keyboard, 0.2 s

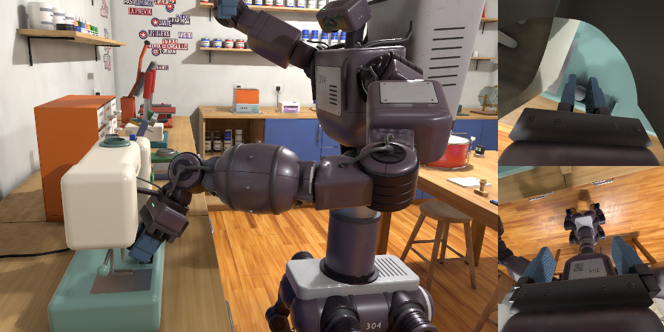R -66 -119 1176, 0 100 0, -17 0 99, 94. L -194 353 681, -53 81 -23, -40 -1 92, 19. Camera 445, 1 26 97, 100 -3 0

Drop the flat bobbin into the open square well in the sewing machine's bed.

L> z15
